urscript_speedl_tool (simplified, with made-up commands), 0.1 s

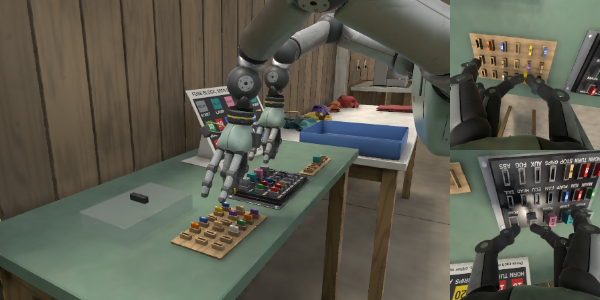R 138 290 1024, -7 99 -10, -52 -12 -84, 15, tips 0 -17 144, 23 81 144, 0 16 146, -23 87 141. L 15 285 740, -11 99 -8, 51 12 85, 0, tips 0 9 144, 23 -78 144, 0 -7 145, -23 -84 143. Base. Camera 373, 0 26 97, 100 1 0

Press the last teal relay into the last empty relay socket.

right: speedl(in_tool([0.058, -0.144, -0.050, 0.00, 0.00, 0.00]), a=5)
right: rq_move(217)
right: set_thumb([0.000, 0.000, 0.000])
right: set_index([0.000, 0.037, -0.028])
right: set_middle([0.000, 0.000, 0.000])
right: set_ring([0.000, 0.019, -0.011])
left: speedl(in_tool([0.002, 0.229, -0.030, 0.02, 0.09, -0.01]), a=5)
left: rq_move(255)
left: set_thumb([0.000, 0.000, 0.000])
left: set_index([0.000, 0.000, 0.000])
left: set_middle([0.000, 0.000, 0.000])
left: set_ring([0.000, 0.000, 0.000])
set_base([0.000, 0.000, 0.00])
